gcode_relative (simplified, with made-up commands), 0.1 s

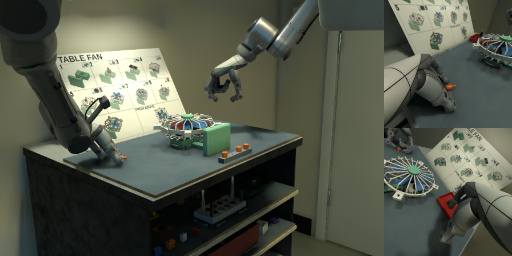R 647 -195 113, 0 1 -100, 79 61 1, 22, tips 15 24 122, 17 78 123, 7 47 80, -11 44 71. L 637 187 12, -22 -54 -81, -92 38 0, 12, tips 16 -30 122, 18 -70 124, 7 -47 80, -11 -44 71. Camera -245 675 346, 75 -62 -25, -64 -77 -2

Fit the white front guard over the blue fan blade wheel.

T1 G91 G1 X0.0 Y0.0 Z0.0 A0.0 B0.0 C0.0 S22.6
T2 G91 G1 X0.0 Y-0.5 Z0.0 A0.0 B0.0 C0.0 S5.5
